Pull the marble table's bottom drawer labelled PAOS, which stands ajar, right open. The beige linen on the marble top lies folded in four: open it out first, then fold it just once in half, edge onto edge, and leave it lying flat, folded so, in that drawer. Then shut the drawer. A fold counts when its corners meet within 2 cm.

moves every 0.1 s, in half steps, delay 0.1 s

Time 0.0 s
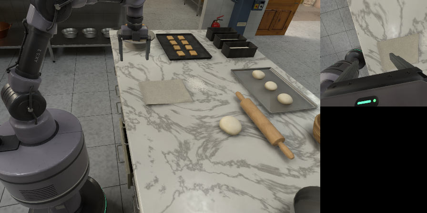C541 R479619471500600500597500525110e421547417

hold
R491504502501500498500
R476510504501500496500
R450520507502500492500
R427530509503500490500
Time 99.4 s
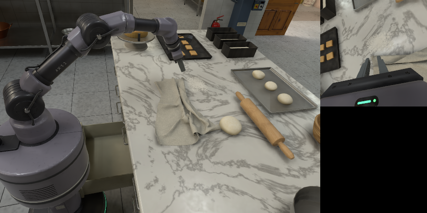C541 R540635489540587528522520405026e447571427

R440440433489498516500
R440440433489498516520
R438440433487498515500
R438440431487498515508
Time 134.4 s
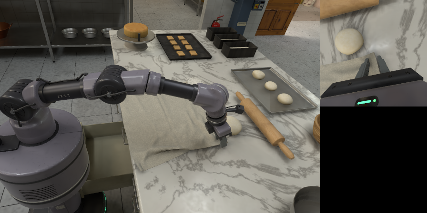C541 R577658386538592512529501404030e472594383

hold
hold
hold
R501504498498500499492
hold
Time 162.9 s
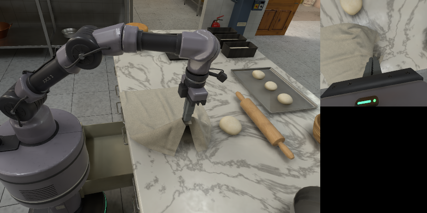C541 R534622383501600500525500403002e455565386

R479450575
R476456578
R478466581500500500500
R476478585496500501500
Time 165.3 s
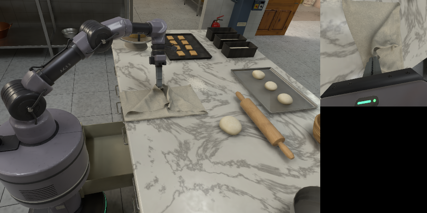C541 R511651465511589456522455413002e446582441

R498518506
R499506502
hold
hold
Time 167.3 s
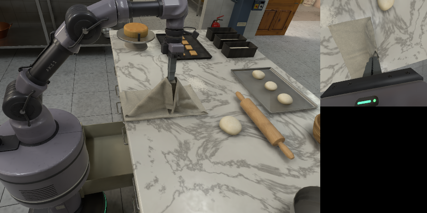C541 R521615428504599486525485404002e445560411

R521486425515500504500
R520492427513500504500
R516498442512500503500
R510500463508500502500
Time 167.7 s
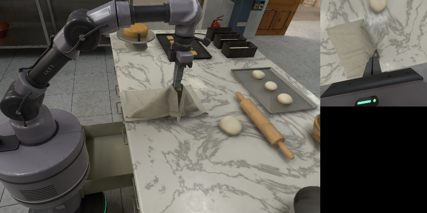C541 R526613412501600498525498403002e448560401

R502502494500500500500
R494508523492500498500
R487512548483500495500
R482516564479500494500
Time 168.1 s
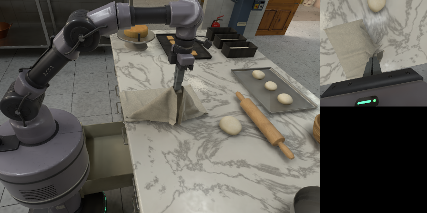C541 R526614413501600496526496403002e448560400

R480522571477500494500
R480526571479500494500
R483532570481500495500
R484540566481500495500
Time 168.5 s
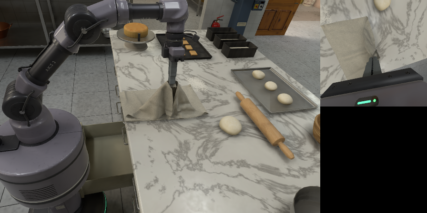C541 R521619428506598479525478406002e445559410

R482546564483500495500
R483550560483500495500
R485556554485500496500
R486560550487500496500
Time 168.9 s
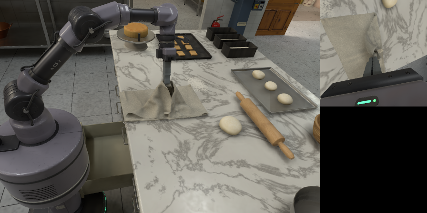C541 R518629442509593465523464410002e444564422

R489556540490500497500
R491552533494498498500
R494550529497498497500
R493552527497500497500
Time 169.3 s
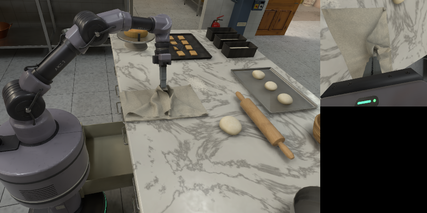C541 R515640449511590459523457413002e445570430

R493552525
R494552521
R495544517
R496534513
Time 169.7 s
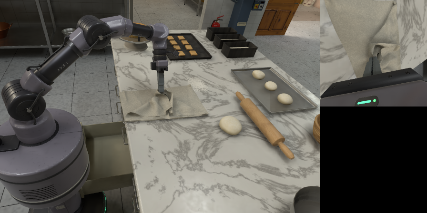C541 R514652455512589457522455413002e446575435

R498516508
R501504502500500500500
hold
hold
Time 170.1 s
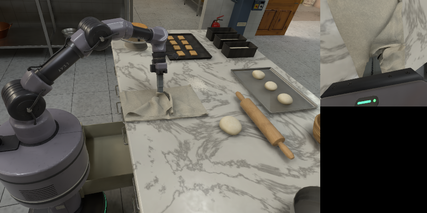C541 R514656457512590457522456413002e446577436

hold
R502486494
R503470488
R504448478
R506432472502500501500
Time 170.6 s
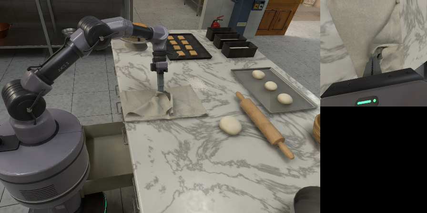C541 R514653455512590457523456413002e446575435

R507426467504500501500
R511428461505500504500
R511432460507500504500
R512434456510500503500
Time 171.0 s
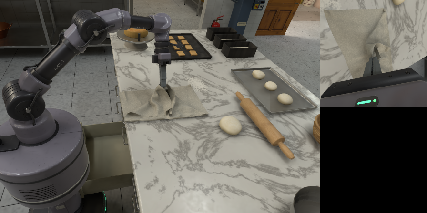C541 R515639450512591460523458412002e444568428

R511436451512502503500
R513440447513502504500
R515444444515500504500
R516448442515500504500
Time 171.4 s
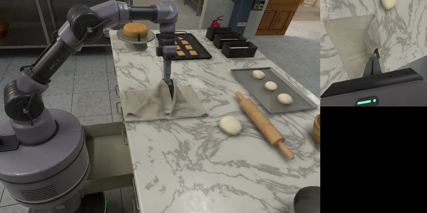C541 R519624438509595470524468408002e443562419

R517454438517500505500
R518460434517500505500
R519466431519500505500
R520472429520500503500
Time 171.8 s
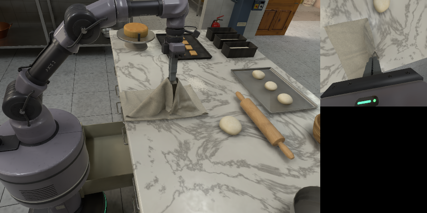C541 R522613425506598483525482405002e445559409

R520478427518500503500
R519484424516500502500
R521494423512500501500
R522504421506500500500
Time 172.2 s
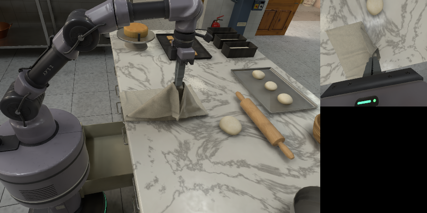C541 R527608409503600497526497403002e449560398

R521512423502500499500
R520516427
R517514440499500498500
R511508460
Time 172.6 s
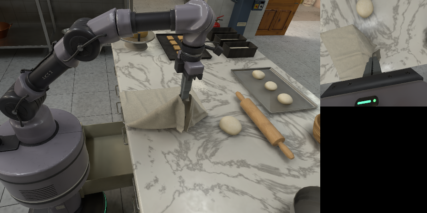C541 R531610392503600501526500403002e453563390

R505504481
hold
hold
hold
